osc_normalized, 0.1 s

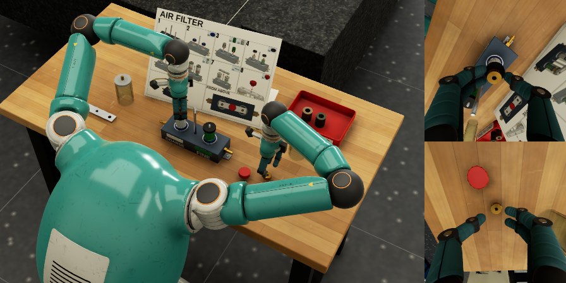R 383 -254 897, 0 0 -100, 100 0 0, 33, tips 0 -25 145, 12 25 147, -12 24 147. L 397 61 966, 0 0 -100, 83 56 0, 29, tips 0 23 146, 12 -23 147, -12 -23 146. Base. Camera -653 -660 2337, 55 32 -77, 50 -86 0

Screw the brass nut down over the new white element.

[0.000, 0.000, 0.000, 0.000, 0.000, 0.000, 0.49, 0.000, 0.000, 0.000, 0.000, 0.000, 0.000, 0.000, 0.000, 0.000, 0.000, 0.000, 0.000, 0.001, -0.001, 0.187, 0.74, 0.000, 0.016, 0.000, 0.000, -0.017, 0.000, 0.000, -0.019, 0.000, 0.000, 0.000, 0.000]
